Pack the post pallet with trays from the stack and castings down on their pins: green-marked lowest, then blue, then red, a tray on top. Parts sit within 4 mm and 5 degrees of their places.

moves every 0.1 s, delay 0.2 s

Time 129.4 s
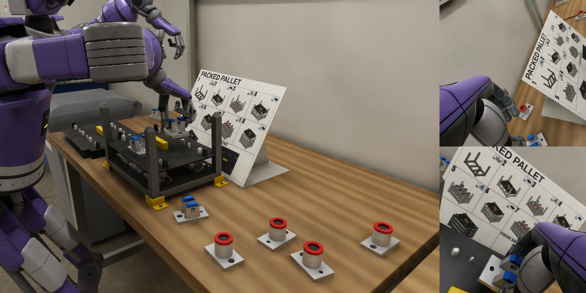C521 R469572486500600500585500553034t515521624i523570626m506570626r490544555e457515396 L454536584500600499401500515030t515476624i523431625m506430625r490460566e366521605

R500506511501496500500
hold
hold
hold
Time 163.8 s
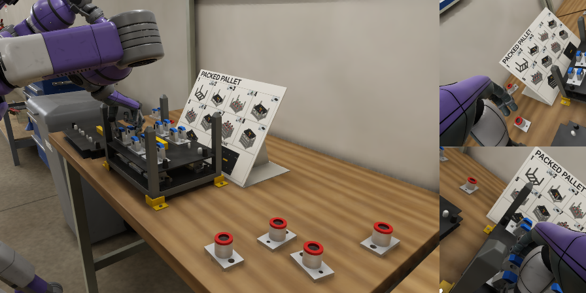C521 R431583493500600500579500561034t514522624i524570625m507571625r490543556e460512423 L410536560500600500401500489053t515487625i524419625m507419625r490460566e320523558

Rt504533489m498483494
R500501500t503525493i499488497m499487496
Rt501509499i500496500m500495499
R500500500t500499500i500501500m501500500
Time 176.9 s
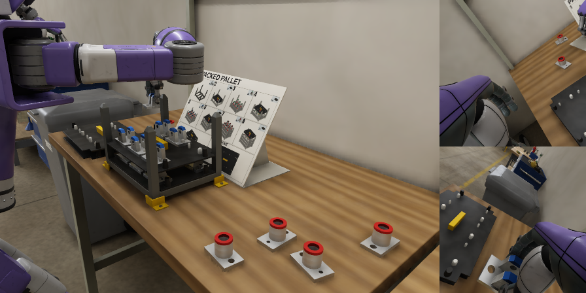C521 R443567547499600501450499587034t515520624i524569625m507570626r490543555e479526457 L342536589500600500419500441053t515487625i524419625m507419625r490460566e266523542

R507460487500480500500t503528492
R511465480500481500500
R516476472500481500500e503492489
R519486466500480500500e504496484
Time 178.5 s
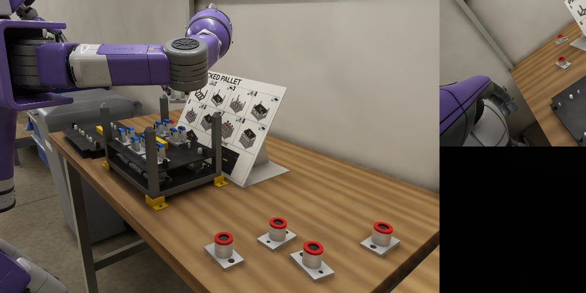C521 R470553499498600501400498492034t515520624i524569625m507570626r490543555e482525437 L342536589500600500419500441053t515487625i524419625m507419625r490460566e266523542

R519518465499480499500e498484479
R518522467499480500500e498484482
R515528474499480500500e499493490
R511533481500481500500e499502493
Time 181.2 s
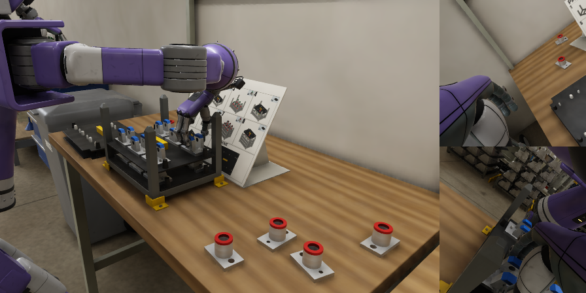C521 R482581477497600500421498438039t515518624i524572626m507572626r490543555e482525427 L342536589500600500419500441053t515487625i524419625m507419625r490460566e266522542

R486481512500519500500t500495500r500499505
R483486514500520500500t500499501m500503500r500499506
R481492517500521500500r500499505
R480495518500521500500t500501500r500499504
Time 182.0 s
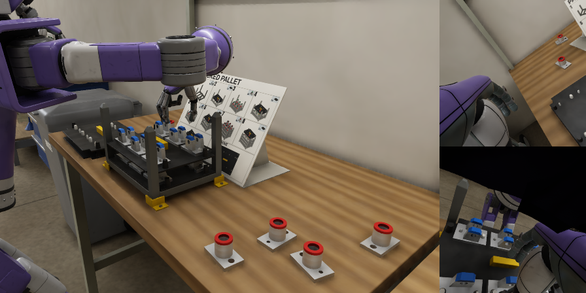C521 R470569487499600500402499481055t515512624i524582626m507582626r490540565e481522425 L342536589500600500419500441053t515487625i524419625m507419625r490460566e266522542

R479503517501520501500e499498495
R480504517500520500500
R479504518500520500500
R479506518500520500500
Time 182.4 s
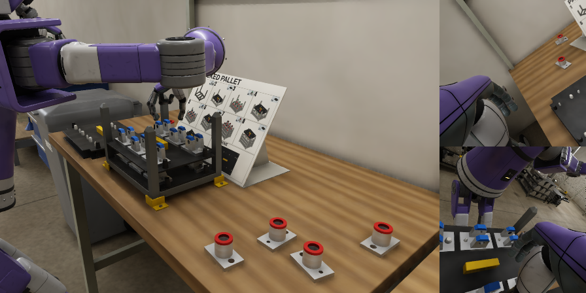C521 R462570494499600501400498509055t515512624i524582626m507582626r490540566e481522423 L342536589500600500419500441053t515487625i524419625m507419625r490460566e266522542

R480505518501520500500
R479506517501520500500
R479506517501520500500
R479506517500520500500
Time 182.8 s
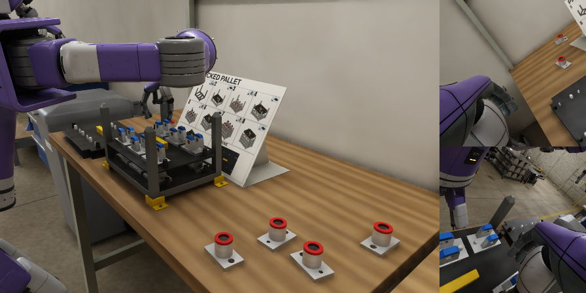C521 R453571502499600501407499537055t515512624i524582626m507582626r490540566e481522423 L342536589500600500419500441053t515487625i524419625m507419625r490460566e266522542

R479505518500520500500e501496507
R480505518501520500500e501494508
R480506518501520500500
R479506518501520500500
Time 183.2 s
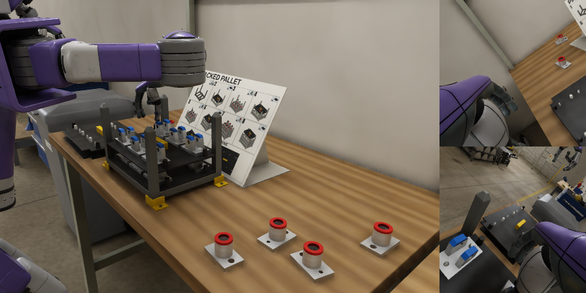C521 R444574509500600500422499562055t515512624i524582626m507582626r490540566e481521425 L342536589500600500419500441053t515487625i524419625m507419625r490460566e266522542

R479505517500520500500
R480505517500520500500
R480506518500520500500
R480506518500520500500
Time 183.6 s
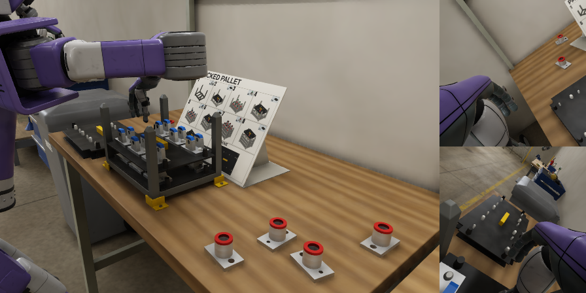C521 R436576516500600501442500582055t515512624i524582626m507582626r490540566e482520431 L342536589500600500419500441053t515487625i524419625m507419625r490460566e266523542

R479506517500520500500
R480505517500520500500
R479506518500521500500e495502539
R479505519501521500500
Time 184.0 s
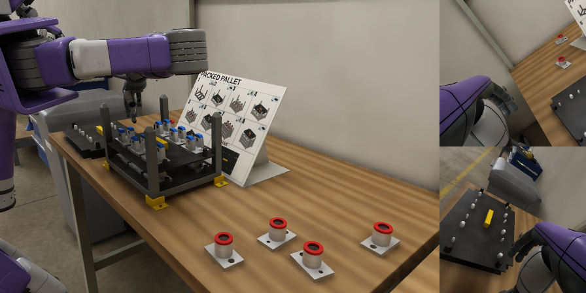C521 R427578524501600500468500595055t515512624i524582626m507582626r490540566e482519443 L342536589500600500419500441053t515487625i524419625m507419625r490460566e266523542

R479505518501520500500
R479505517501520500500
R480505517500520500500
R480506518500520500500
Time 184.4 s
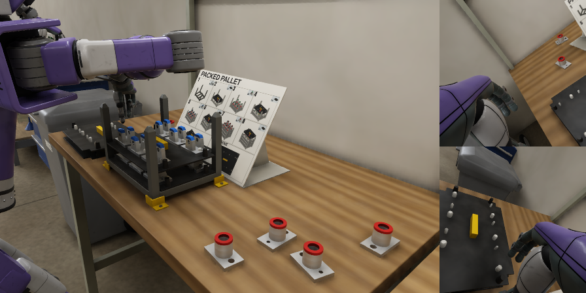C521 R419581531501600500497500600055t515512624i524582626m507582626r490540566e478521460 L342536589500600500419500441053t515487625i524419625m507419625r490460566e266523542

R479506519500521500500e476505544
R479506517500520500500e472505542
R480505517500520500500e471506538
R479506517500520500500e469508536
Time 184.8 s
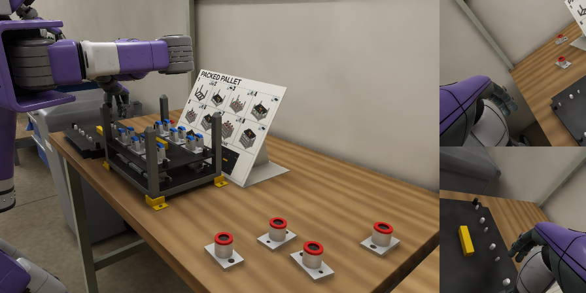C521 R410583539500600500526500597055t515512624i524582626m507582626r490540566e470524478 L342536589500600500419500441053t515487625i524419625m507419625r490460566e266523542

R479506518500520500500e467509534
R479506518500520500500e466509531
R480506517500519500500
R480505517501519500500
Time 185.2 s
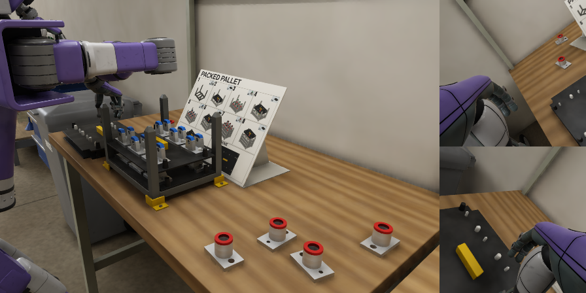C521 R402585546500600500552500585055t515512624i524582626m507582626r490540566e457527493 L342536589500600500419500441053t515487625i524419625m507419625r490460566e266522542

R480505517501519500500
R482505515500517500500
R489503510500511500500
hold
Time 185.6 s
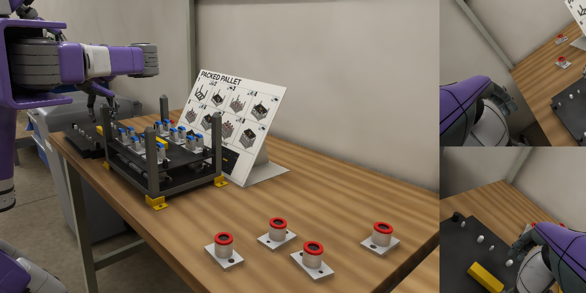C521 R393588553499600500574501567055t515512624i524582626m507582626r490540566e443532503 L342536589500600500419500441053t515487625i524419625m507419625r490460566e266523542

R500500500
hold
R500502500t500503500i500497500m500497500
R499511500t500509500i500491500m500494500
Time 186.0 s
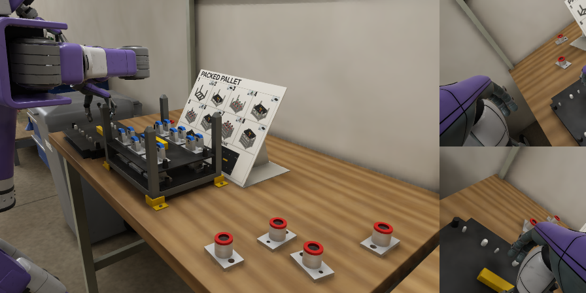C521 R391588556499600500580501560055t515512624i524582626m507582626r490540566e437533506 L342536589500600500419500441053t515487625i524419625m507419625r490460566e266523542

R499520499500499499500t500505500i500495500
R499524499t500504500i500494500m500494500e498523497
R500524499t500503500i500496500m500495500e498529495
R500517500e499524495
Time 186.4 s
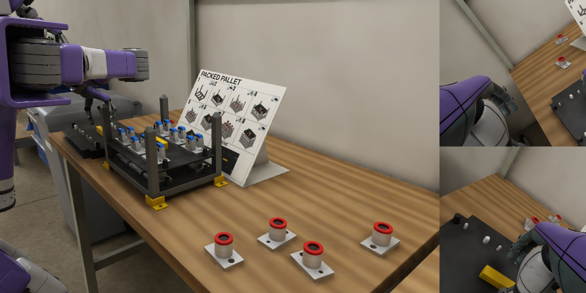C521 R390592555500600500580500560043t515518624i524575626m507577626r490540566e437535506 L342536589500600500419500441053t515487625i524419625m507419625r490460566e266523542

R500511500t500501500m500499500e499515496
R500505500t500506499i499496499m500496499r500500499
Rt500501500i499500500m500499500r499500500
Rt500501500i500501500r499500500
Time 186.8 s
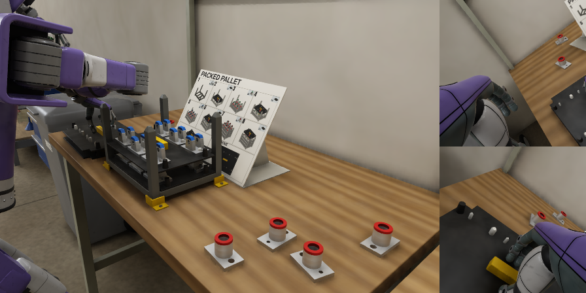C521 R390600555500600500580500561037t515520624i524571626m507572626r490540566e436545504 L342536589500600500419500441053t515487625i524419625m507419625r490460566e266523542

Rr500500501
R500500500t500502500i500497500m500497500
Rt500508500i500491500m500491500
Rt500512500i500487500m500487500
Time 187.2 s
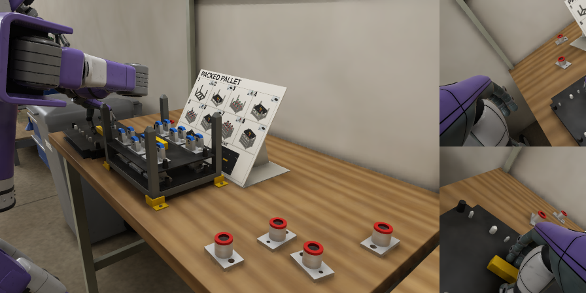C521 R390600555500600500580500561034t515522624i524571626m507571626r490540566e436545504 L342536589500600500419500441053t515487625i524419625m507419625r490460566e266523542

Rt500511500i500488500m500489500
Rt500509500i500494500
Rt500500499i500498499m499498499
Rt501507497i499495498m499495497r500500498
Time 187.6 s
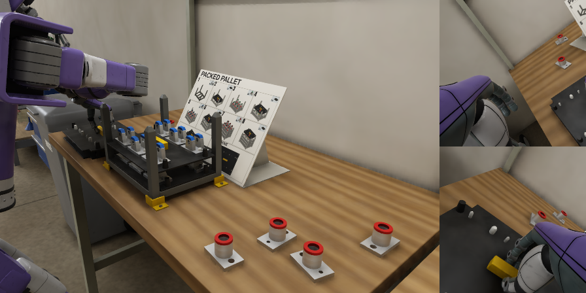C521 R390600555500600500580500561013t515532625i524560626m507560626r490540566e436545504 L342536589500600500419500441053t515487625i524419625m507419625r490460566e266523542

Rt501514495i498492497m499492496r500500497
Rt502520493i498490496m500490495
Rr500500497
Ri498490497m499490496r500500497
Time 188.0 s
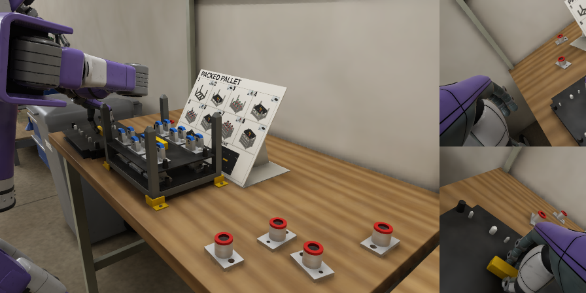C521 R390601555500600500580500561012t515532624i524559625m506559625r490540564e436545504 L342536589500600500419500441053t515487625i524419625m507419625r490460566e266523542

Ri498490497
Rr500500497
R500498500
R501488499
R501476498500499500500r500501497
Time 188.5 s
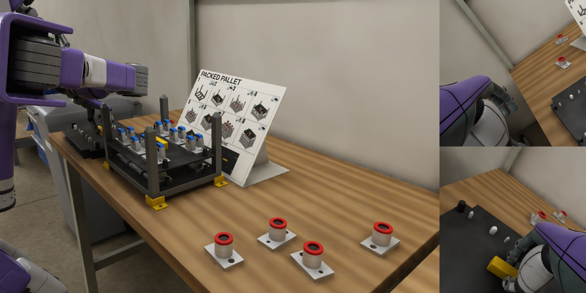C521 R390600555500600500580500561011t515533624i523558626m506558626r490540561e436545504 L342536589500600500419500441053t515487625i524419625m507419625r490460566e266523542

R503466495501493500500
R505462492500487500500e521470496
R509461489500484500500r500501499e526461493
R510462487500483500500e527465489
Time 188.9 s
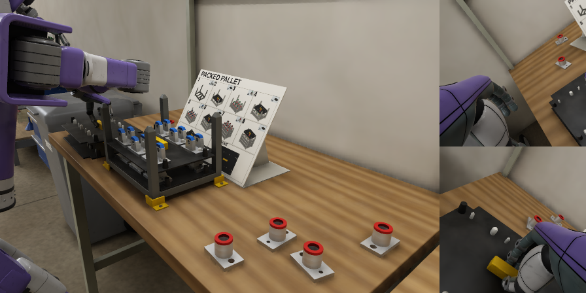C521 R391593554500600500577500564011t515532624i523558626m506558626r490541557e438542504 L342536589500600500419500441053t515487625i524419625m507419625r490460566e266523542

R510465485500484500500e526474485
R510464484499483500500e526477482
R510465484499483500500e525479481
R511465484499483500500e525481479
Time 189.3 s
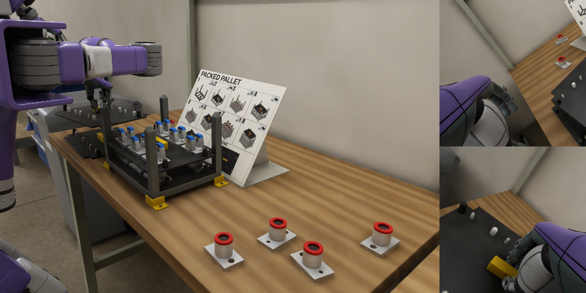C521 R395577549500600501560499580011t515532624i523558626m506558626r490542556e449528499 L342536589500600500419500441053t515487625i524419625m507419625r490460566e266523542

R511465484500484501500e524482477
R510465485500484501500e522482476
R510465484500483500500
R510465484500483500500
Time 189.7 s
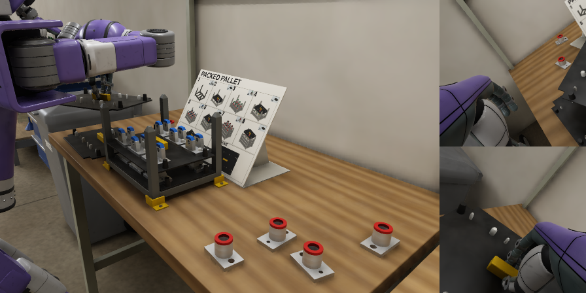C521 R399563542500600501539499592011t515533624i523558626m506558626r490542556e459520491 L342536589500600500419500441053t515487625i524419625m507419625r490460566e266523542

R510468486500485500500
R508475489499489500500t501519493r500501499
R505484493499493500500
hold
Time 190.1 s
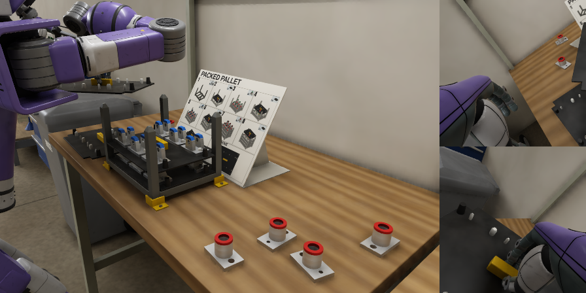C521 R403550536500600501517499599011t515532624i523558626m506558626r490542556e467515481 L342536589500600500419500441053t515487625i524419625m507419625r490460566e266523542

hold
hold
hold
hold
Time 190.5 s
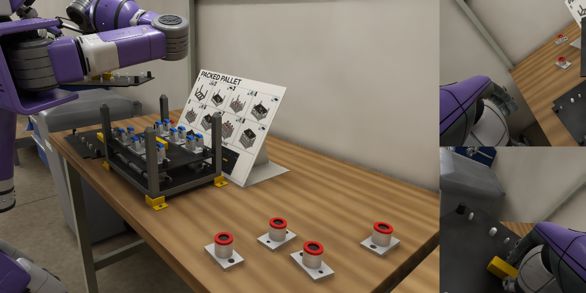C521 R404546534500600500511500599011t515533624i523558626m506558626r490543555e469514478 L342536589500600500419500441053t515487625i524419625m507419625r490460566e266523542

B501500494
B502500484
B503500471
B504500460
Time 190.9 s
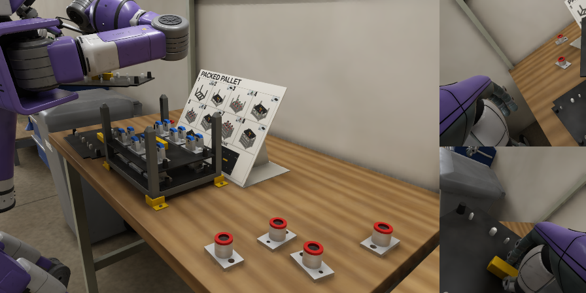C521 R404546534500600500511500599011t515533624i523558626m506558626r490543555e469514477 L343536589500600500419500441053t515487625i524419625m507419625r490460566e266523543

B506500449
B507500439
B508500431
B508500427
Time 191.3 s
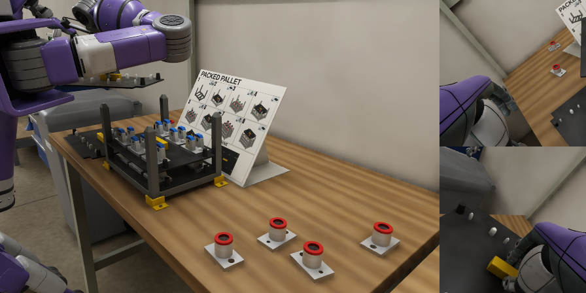C521 R414546530500600500522500598011t515533624i523558626m506558626r490543555e472514467 L358536591500600500413500450053t515487625i524419625m507419625r490460566e277523553

Rt500518494 B509500422
B509500419
B509500419
B509500418
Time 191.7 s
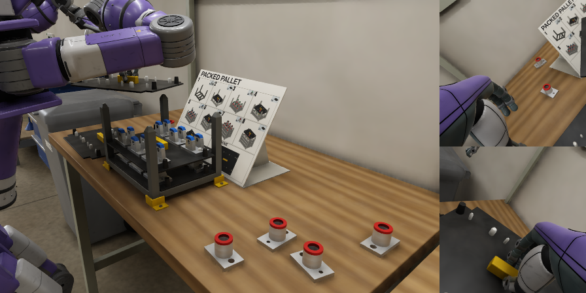C521 R431546519500600500542500591011t515533624i523558626m506558626r490543555e474514445 L389536590500600500405500469053t515487625i524419625m507419625r490460566e302523571

B509500422
B508500426
B507500434
B506500443
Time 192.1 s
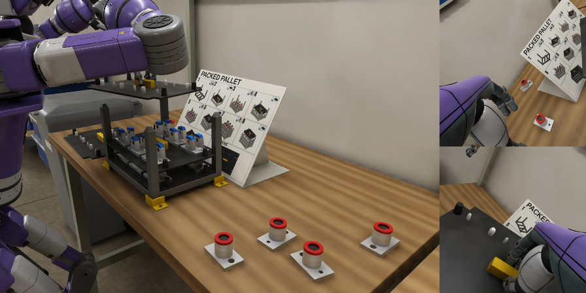C521 R446546503500600501562500579011t514532624i523558626m506558626r490543555e472514421 L422536582500600500400500492053t515487625i524419625m507419625r490460566e333523583

B506500452
B505500461
B503500473
B501500486
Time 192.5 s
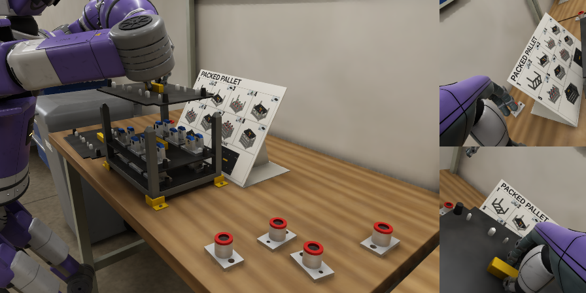C521 R455546489500600501574500567011t514532624i523558626m506558626r490543555e466514404 L445536571500600500400500509053t515487625i524419625m507419625r490460566e357523588

hold
hold
hold
hold
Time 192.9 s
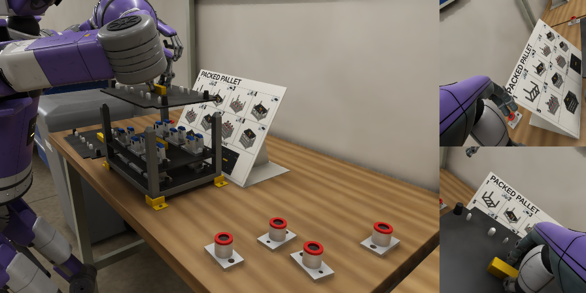C521 R457546485500600501578500563011t514532624i523558626m506558626r490543555e464514399 L452536567500600500401500515053t515487625i524419625m507419625r490460566e365523588

hold
Rt502519493
hold
hold
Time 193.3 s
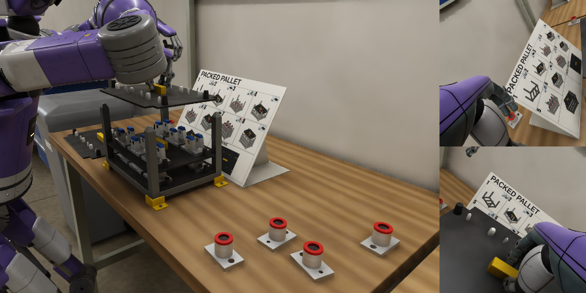C521 R457546485500600500578500563011t514532624i523558626m506558626r490543555e464514399 L452536567500600500401500514053t515487625i524419625m507419625r490460566e365523588

R499511499501502499500
R498522499503503498500
R498523499
R499516499501501499500
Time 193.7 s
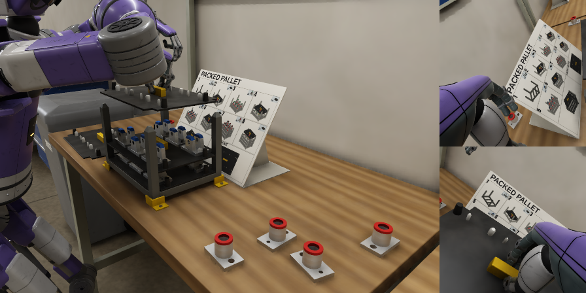C521 R457549485501600501579499562011t514532624i523558626m506558626r490543555e464515399 L452536567500600500401500514053t515487625i524419625m507419625r490460566e365523588

R500512500
R500511500
R500506500
hold
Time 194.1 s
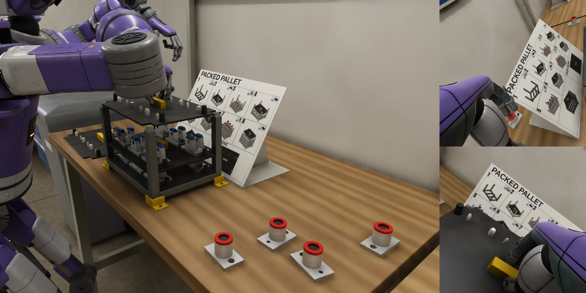C521 R457556485502600503580496560011t514532624i523558626m506558626r490543555e464520398 L452536567500600500401500514053t515487625i524419625m507419625r490460566e365523588

hold
hold
R500509500
R500521500501500499500
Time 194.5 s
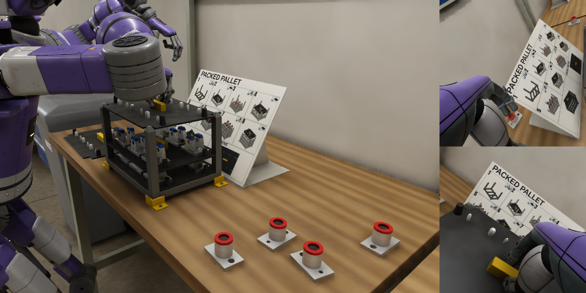C521 R457558485502600503580496560011t514532624i523558626m506558626r490543555e464521398 L452536567500600500401500514053t515487625i524419625m507419625r490460566e365523588

R500531500
R500533500e499519498
R499526500e499514499
R499516500e499509499
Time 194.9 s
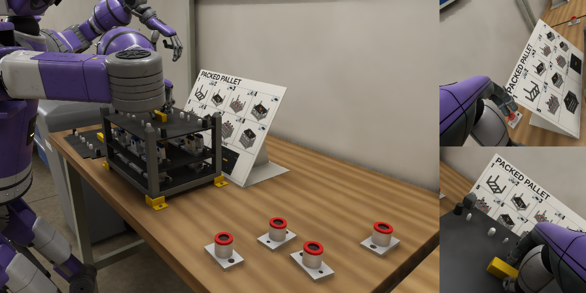C521 R457567485503600504580495560011t514532624i523558626m506558626r490543555e464527398 L452536567500600500401500514053t515487625i524419625m507419625r490460566e365523588

R500506500e499504500
R500501500
hold
hold
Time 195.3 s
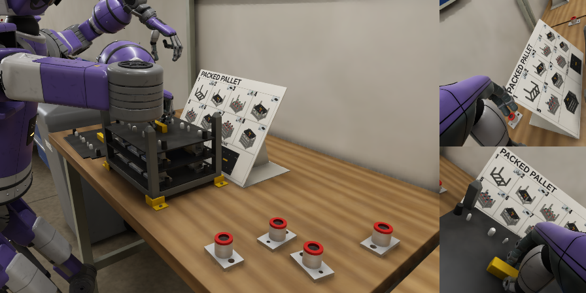C521 R457573485503600504580495560011t514532624i523558626m506558626r490543555e464531397 L452536567500600500401500515053t515487625i524419625m507419625r490460566e365523588

R500500500t501510497i499495498m500495497
Rt501500500i500499500m500499500
R500499500t500499500i500501500m500501500
R500497499t500499500i500502500m500502500
R501488498t500498500i500502500m500502500
R505479494t500498500i500503500m500503500
R516477481t500492500i500510499m500510499r500498504
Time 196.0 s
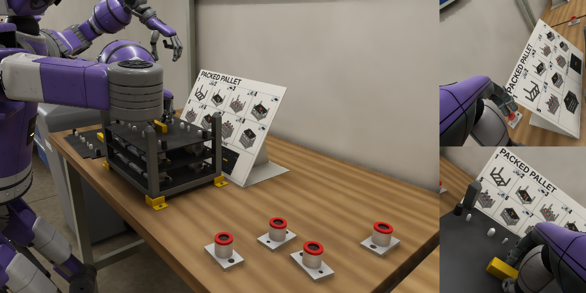C521 R457572485503600504580495560015t514530624i523560626m506561626r490543555e464531397 L452536567500600500401500514053t515487625i524419625m507419625r490460566e365523588

R526482467499501500500t501487500i500514499m500514499r500499505
R534491458t501483500i500518499m500517499r500499506e480494448
R536501455499502501500t501488500i500513500m500512500r500499506e476499449
R534508454t500494500r500499505e472504452
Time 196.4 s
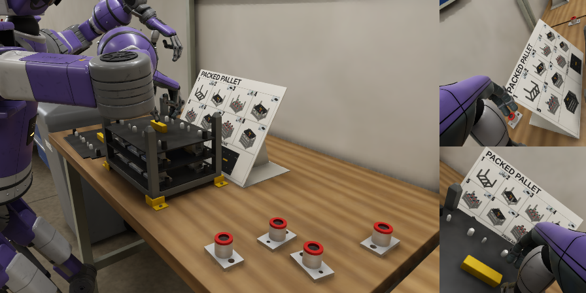C521 R465564475503600503580495560036t514521624i523571625m506572625r490542559e461526388 L452536567500600499401500515053t515487625i524419625m507419625r490460566e365523588

R533511453r500499504e469506454
R532512452500501500500
R530513452499502500500
R528513451499502500500
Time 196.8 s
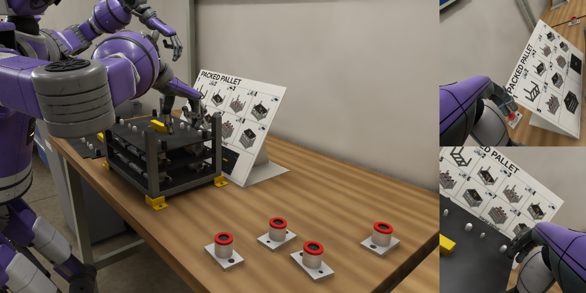C521 R479567456502600503581497559054t515512624i523581625m506581625r490541565e450527367 L452536567500600499401500515053t515487625i524419625m507419625r490460566e365523588

R525513451
R522513448500501501500
R520514446499502501500
R517514447
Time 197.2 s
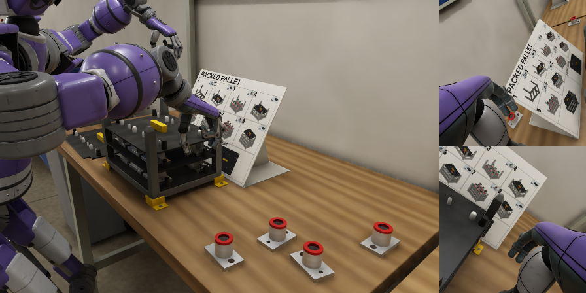C521 R490573436502600502582497557054t515512624i523581625m506581625r490540566e437529355 L452536567500600499401500515053t515487625i524419625m507419625r490460566e365523588

R515514447499501500500
R514515446499502500500
R513517446
R512520449
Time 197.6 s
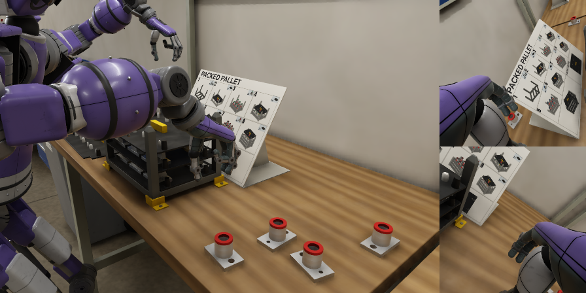C521 R497578413501600501583499556054t515512624i523581625m506581625r490540566e425529346 L452536567500600500401500515053t515487625i524419625m507419625r490460566e365523588

R510523455500501501500
R507525468
R504524482499501500500
R501516493
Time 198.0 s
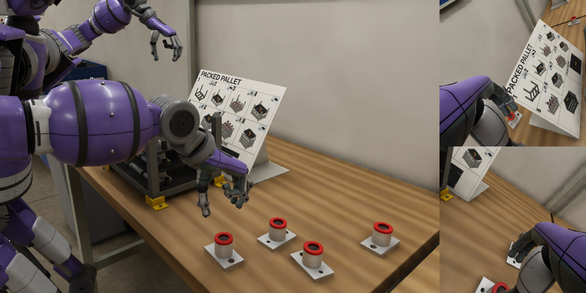C521 R502587393500600501584500554054t515512624i523581625m506581625r490540566e418529343 L452536567500600500401500515053t515487625i524419625m507419625r490460566e365523588

hold
hold
hold
hold
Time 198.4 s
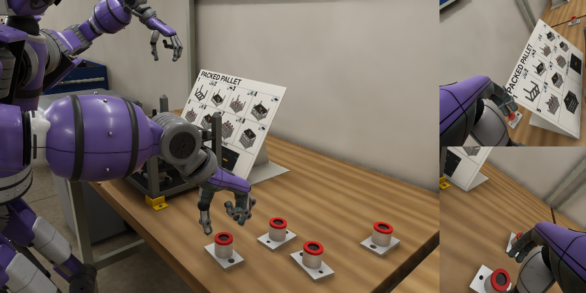C521 R502592390500600500584500554054t515512624i523581625m506581625r490540566e418530343 L452536567500600500401500514053t515487625i524419625m507419625r490460566e365523588

R500511500
R501522500e505502502
R500527500
R501523500
R500517500
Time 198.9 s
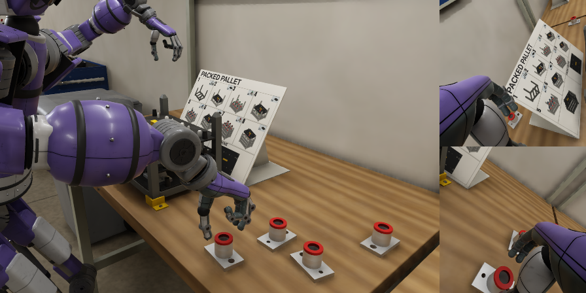C521 R502597390500600500584500554054t515512624i523581625m506581625r490540566e419531343 L452536567500600500401500515053t515487625i524419625m507419625r490460566e365523588

R500511500
R500505500
hold
R500500500
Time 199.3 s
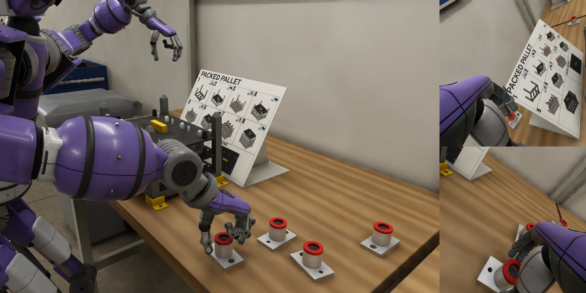C521 R502604390500600500584500554054t515512624i523581625m506581625r490540566e420533344 L452536567500600500401500514053t515487625i524419625m507419625r490460566e365523588

hold
Rt500504500i500497500m500497500
Rt500509500i500492500m500492500
Rt500513500i500488500m500488500
Rt500511500i500488500m500488500
Rt501503500i500499500m500498500
